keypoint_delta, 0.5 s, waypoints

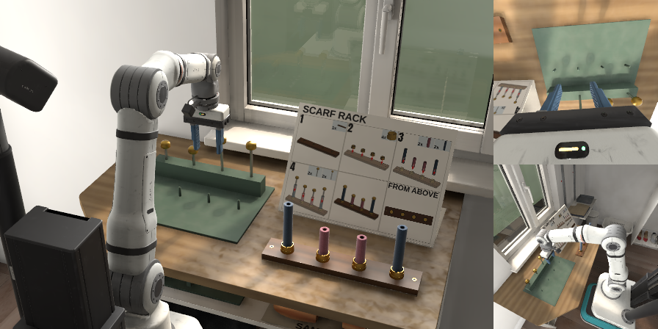R -111 848 1537, 0 100 0, -93 0 36, 55. Base. Camera 1038, -1 51 86, 100 1 0

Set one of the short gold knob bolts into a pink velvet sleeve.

R450525594498501500498500500 B500500500
